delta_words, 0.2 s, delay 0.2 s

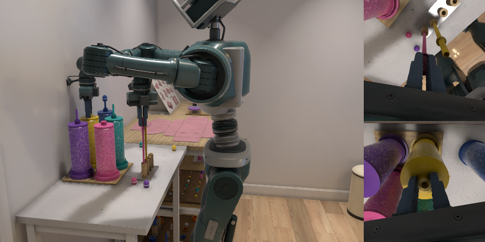R -391 346 1437, -1 100 -1, -7 1 100, 20. L -152 352 1316, 0 100 -1, 94 1 35, 7. Base. Camera 587, 0 25 97, 100 0 0

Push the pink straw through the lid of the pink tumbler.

R right 1 down 3 away 1 tipaway 0 open 14 L left 1 tipaway 0 close 7 B500500500
